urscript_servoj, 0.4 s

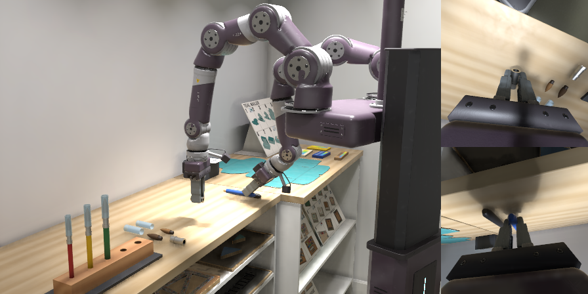R joints -33 74 26 90 12 -55 3, 451 19 898, 67 23 -71, -33 94 0, 14. L joints 16 44 48 78 3 10 11, 400 285 940, 1 -1 -100, -50 87 -1, 18. Torso joints 927. Base. Camera -740 1174 1396, 74 -64 -20, -65 -76 0
servoj([-0.5720, 1.2973, 0.4618, 1.5688, 0.2018, -0.9666, 0.0477]) # right
rq_move(216) # right
servoj([0.2795, 0.7694, 0.8304, 1.3629, 0.0439, 0.1730, 0.1957]) # left
rq_move(205) # left
set_torso([0.927])
set_base([0.000, 0.000, 0.0000])

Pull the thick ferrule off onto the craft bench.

servoj([-0.5735, 1.3542, 0.4553, 1.5140, 0.2034, -0.9632, 0.0531]) # right
rq_move(254) # right
servoj([0.5394, 0.7696, 0.8712, 1.4120, 0.0032, 0.0855, -0.1438]) # left
rq_move(218) # left
set_base([0.000, 0.000, 0.0001])
